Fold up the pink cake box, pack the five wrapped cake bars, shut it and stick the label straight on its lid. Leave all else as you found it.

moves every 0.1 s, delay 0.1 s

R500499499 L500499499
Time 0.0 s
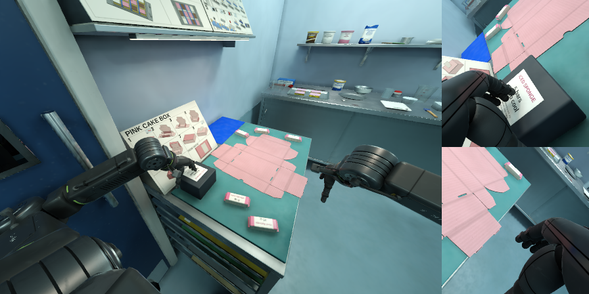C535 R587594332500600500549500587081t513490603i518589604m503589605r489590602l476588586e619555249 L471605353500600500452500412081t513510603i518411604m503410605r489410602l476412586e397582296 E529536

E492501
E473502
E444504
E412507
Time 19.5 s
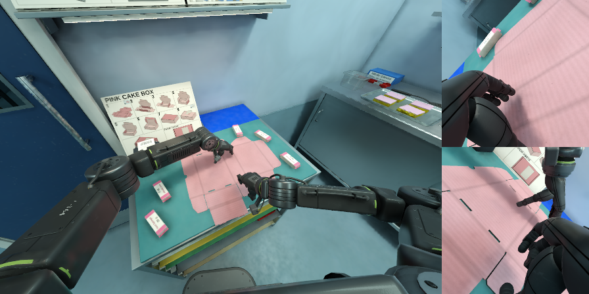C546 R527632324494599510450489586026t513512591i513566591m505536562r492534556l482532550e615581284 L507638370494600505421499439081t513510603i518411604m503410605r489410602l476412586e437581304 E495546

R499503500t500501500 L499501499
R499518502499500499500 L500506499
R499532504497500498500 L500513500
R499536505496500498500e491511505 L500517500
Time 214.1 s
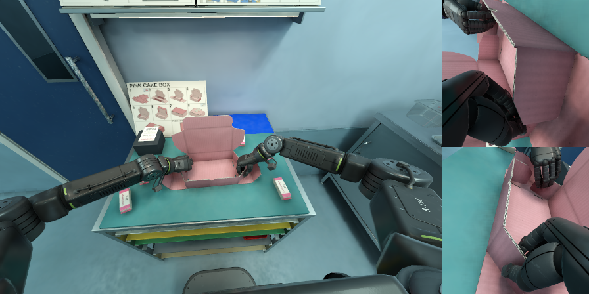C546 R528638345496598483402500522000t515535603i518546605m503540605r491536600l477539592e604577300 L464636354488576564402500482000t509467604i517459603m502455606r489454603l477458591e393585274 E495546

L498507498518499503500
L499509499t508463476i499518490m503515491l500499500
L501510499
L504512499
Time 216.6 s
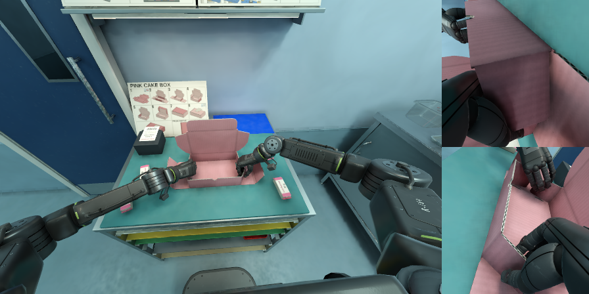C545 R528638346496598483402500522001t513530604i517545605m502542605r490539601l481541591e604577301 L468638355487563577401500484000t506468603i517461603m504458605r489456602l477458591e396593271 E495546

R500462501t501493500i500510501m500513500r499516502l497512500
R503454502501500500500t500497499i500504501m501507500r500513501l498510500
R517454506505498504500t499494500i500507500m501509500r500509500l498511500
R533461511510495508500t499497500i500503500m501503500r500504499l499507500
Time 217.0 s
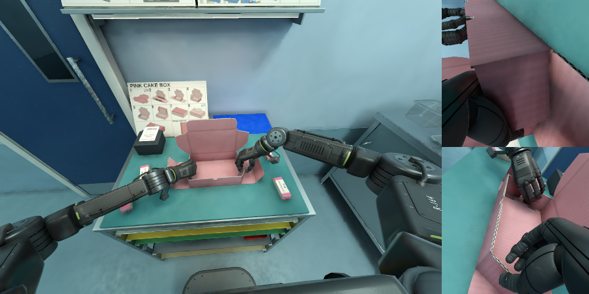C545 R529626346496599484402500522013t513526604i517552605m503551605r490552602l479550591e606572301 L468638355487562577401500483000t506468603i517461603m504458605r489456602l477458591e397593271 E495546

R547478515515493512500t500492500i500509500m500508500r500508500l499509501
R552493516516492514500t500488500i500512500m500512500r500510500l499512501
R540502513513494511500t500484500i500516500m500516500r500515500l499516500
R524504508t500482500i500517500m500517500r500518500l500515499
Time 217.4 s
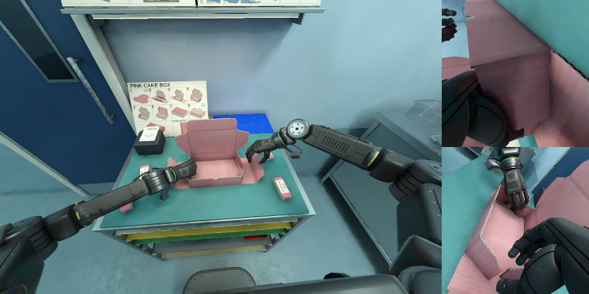C545 R543619351483599499402483513039t513514604i517565605m503565605r490563602l477566592e615571292 L468638355487562577401500483000t506468603i517461603m504458605r489456602l477458591e396593272 E495546

Rt500482500i500517500m500517500r500519500l500514497
Rt500485500i500513500m500516500r500514500l500511496
Ri500508500r500510500
R501501502i500504500l500504499
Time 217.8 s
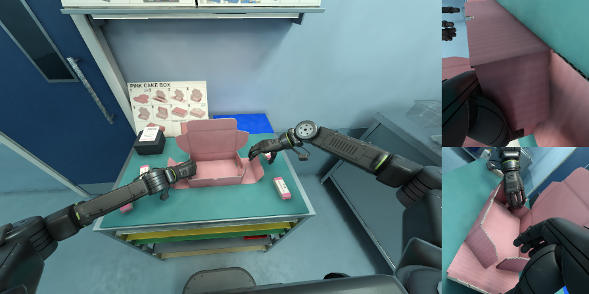C545 R545619352481598502403481511076t513495605i517583605m503583605r490582602l477581589e616571290 L468638355487562577401500483000t506468603i517461603m504458605r489456602l477458591e397593271 E495546

hold
R501504502t500499500i500501500r500502500l500501500
R501517502l500502499e498503501
R502532503e495509503
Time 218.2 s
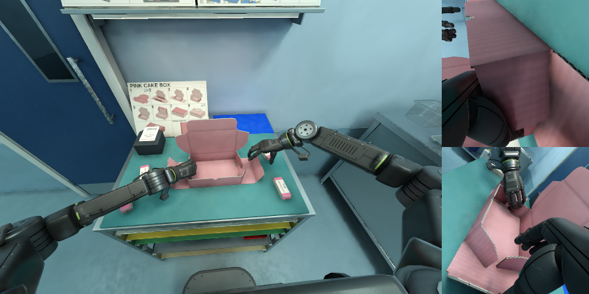C545 R545620352481598502403481511081t513492604i518586605m503586605r489586602l477584588e616571290 L468638355487562577401500483000t506468603i517461603m504458605r489456602l477458591e397593271 E495546

R503544504l500502499
R502548504t500499499i500502499m501502500r500502500l500502499
R493538502500499499500
R483524501t500498499m500502500
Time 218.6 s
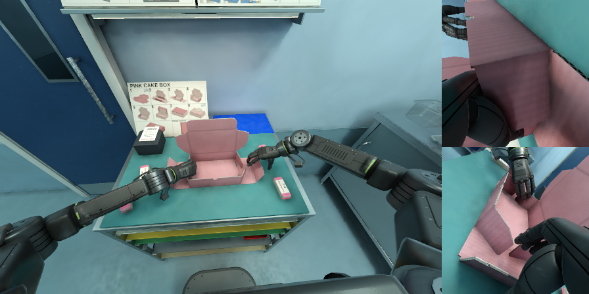C545 R546633353481598502403481511081t513492604i517586605m503587605r489588602l476586587e614575291 L468638355487562577401500483000t506468603i517461603m504458605r489456602l477458591e397593271 E495546

R475512500500500499500i500503499m500502500r500501500l500501499
R474507499t500500501i500503499m500501500r500499500
R477504499t500499500i501506498m500502500r500501500
R482503499i501509497
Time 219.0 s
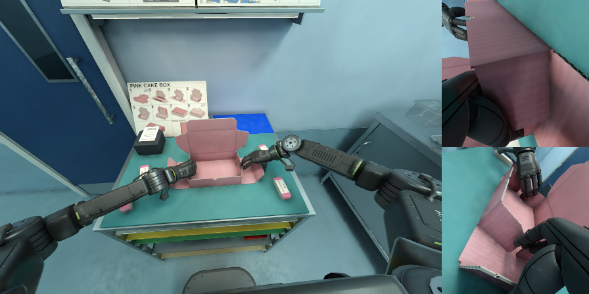C545 R539637353481598502402481511081t512490603i517582606m504588605r489588603l477585587e610578294 L468638355487562577401500483000t506468603i517461603m504458605r489456602l477458591e396593272 E495546

R487503500i501510497
R493502501t500504501i501502499m499496500r500498500l500497501
R501501503i501498500m499492501r500495500
R506500504500500501500t500504501i501494499m499491500r500493500l500496502
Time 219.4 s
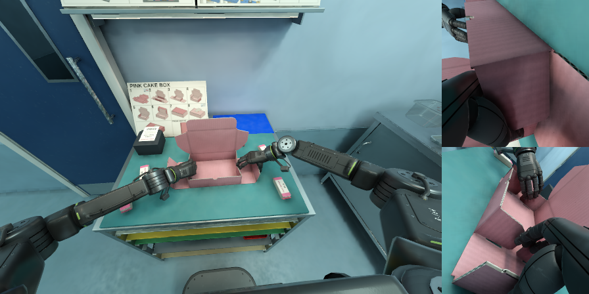C545 R535637352481598502402481511081t512492604i517584605m504589605r489587603l478581589e609579295 L468638355487562577402500483000t506468603i517461603m504458605r489456602l477458591e396593271 E495546

R512500506i500495500m499487501r500490500l499496502
R515498508500500502500i500494500m500488500r500489500l499495502
R516498508500500502500i500491500m500488500r500489500
R515498508500500502500i500488500m500488500r500489500l500493501e502497499
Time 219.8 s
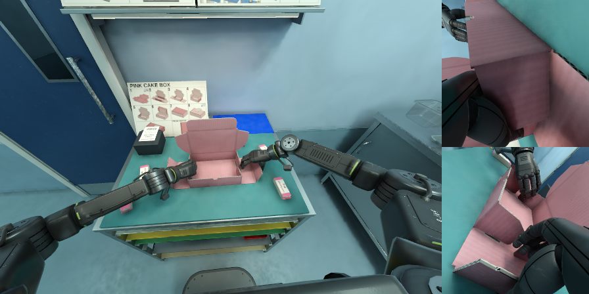C545 R539637354480598502403480511070t512494604i518577605m503575605r489576603l477576591e609579294 L468638355487562577402500483000t506468603i517461603m504458605r489456602l477458591e397593271 E495546

R514499507i500488500m500488500r500489500l500489500
R512499507500500501500i500488500m500488500r500488500l500490500
R510499506500500501500i500488500m500488500r500488500l500491499
R508499505i500495500m500495500r500494500l500496500
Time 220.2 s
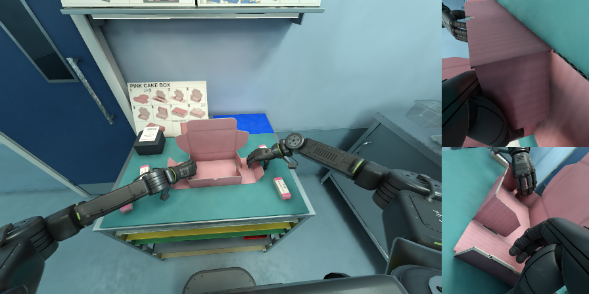C545 R543636356478598502403478511053t512494604i518560605m503559605r489560603l477563592e610579294 L468638355487562577402500483000t506468603i517461603m504458605r489456602l477458591e397594271 E495546

R505500503i500495500m500494500r500494499l500496500
Ri500495500m500494500r500494500l500495500
Rr500494500l500495500
Ri500494500m500494500r500495500l500495500
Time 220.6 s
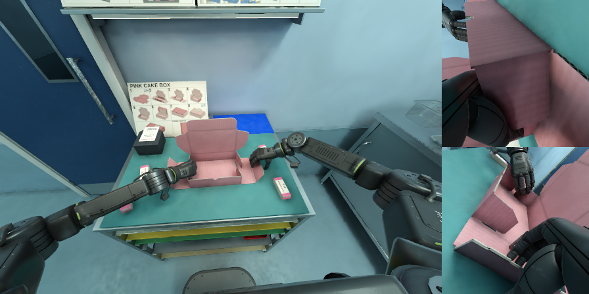C545 R545636357478597502403477511046t512494604i518554605m503551606r489552603l477557592e610579293 L468638355487562577402500483000t506468603i517461603m504458605r489456602l477458591e397594271 E495546

Ri500495500m500494500r500494500l500495500
Ri500494500m500494500r500494500l500494500
Ri500494500m500494500r500494500l500494500
Ri500494500r500495499l501494500
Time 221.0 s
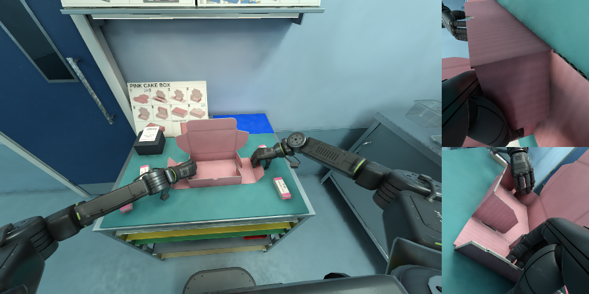C545 R545636357478597502403478511039t512494604i518547606m503544606r489546603l476550592e610579293 L468638355487562577402500483000t506468603i517461603m504458605r489456602l477458591e397594271 E495546

Rt500503500i500497499m500499499l501494500
Rt500514502i500494497m500497498r500498500
Rt501530500i499488494m501493496
Rt503543494i498483490m501490494
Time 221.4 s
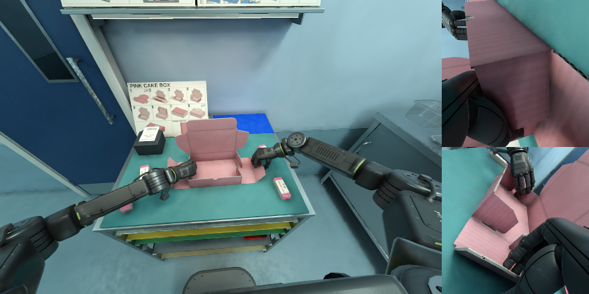C545 R545636357478597502403478511019t513508606i517539603m504540604r489543602l477544592e610579293 L468638355487562577402500483000t506468603i517461603m504458605r489456602l477458591e397594271 E495546

Rt503537492i499486492m501491495r500496500l500498500
R501501501t503528488i498487493m501487494l500496500
Rt504527486i497483491m503485493r500496499
Rt504527486i497483490m503484492r502492496
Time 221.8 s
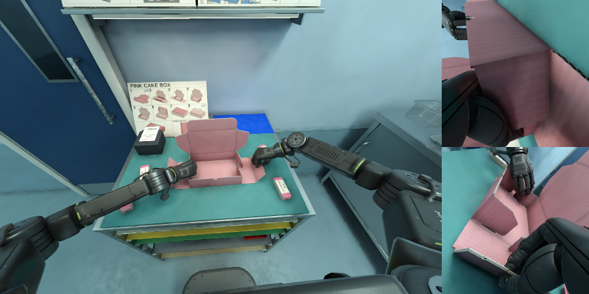C545 R544635357477597503403477510000t513524604i517533602m503538604r489540603l477541592e610579294 L468638355487562577402500483000t506468603i517461603m504458605r489456602l477458591e397594272 E495546

R501500502499500497500t504528486i497483489
R499495503499500492500r502495497
R496489503498500488500t504530486m502487491r501496498
R492483503498500485500
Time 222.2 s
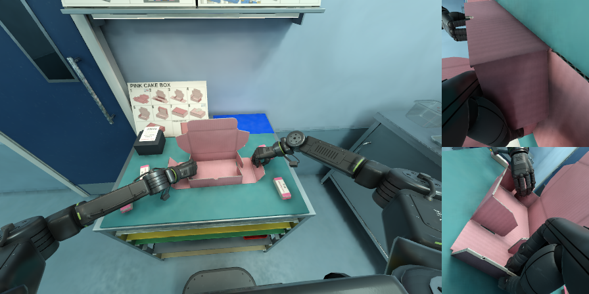C545 R544634357482598502402482510000t513523603i517532601m504536604r490538602l477540592e610577295 L468638355486562577402500483000t506468603i517461603m504458605r489456602l477458591e397594271 E495546

R488478501498500484500
R484476500498501484500
R480475499498501484500
R476477499499501484500
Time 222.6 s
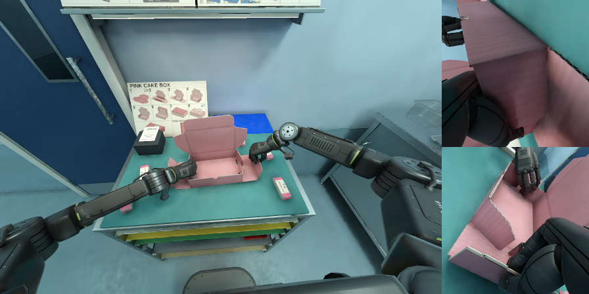C545 R540628357497600500401497510000t512523604i517531601m504534604r489538602l477540592e608573298 L468638355487562577401501483000t506468603i517460603m504458605r489456602l477458591e397594271 E495546

R472479499499500484500e480479523
R470482498499500485500r501497499l500498499
R468486498498500485500
R467489497498501486500t506533485i498486490m501491493r501498499
